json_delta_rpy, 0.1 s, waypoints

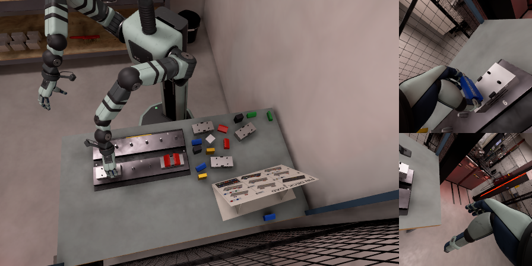R 539 -160 1178, 0 0 -100, 100 0 0, 81, tips 13 -10 103, 18 89 104, 3 90 105, -11 90 102. L 622 182 994, 1 0 -100, -70 -72 0, 50, tips 13 -8 105, 17 -71 105, 3 -71 105, -11 -64 102. Base. Camera 689 636 2129, -38 -17 -91, -56 82 8

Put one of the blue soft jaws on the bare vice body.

{"right": {"position": {"x": 0.1, "y": 0.2, "z": 0.1}, "rotation": {"roll": 0.0, "pitch": -0.1, "yaw": 0.0}}, "left": {"position": {"x": -1.5, "y": -1.8, "z": -3.9}, "rotation": {"roll": 0.0, "pitch": -0.1, "yaw": 0.1}, "grip": 0.43, "thumb": {"thumb_x": 1.0, "thumb_y": -27.0, "thumb_z": -5.0}, "index": {"index_x": 0.4, "index_y": 16.0, "index_z": -1.9}, "middle": {"middle_x": 0.4, "middle_y": 9.7, "middle_z": -1.9}, "ring": {"ring_x": 0.0, "ring_y": -0.7, "ring_z": 0.0}}, "base": {"forward": -0.1, "left": -0.1, "turn_left": 0.0}}
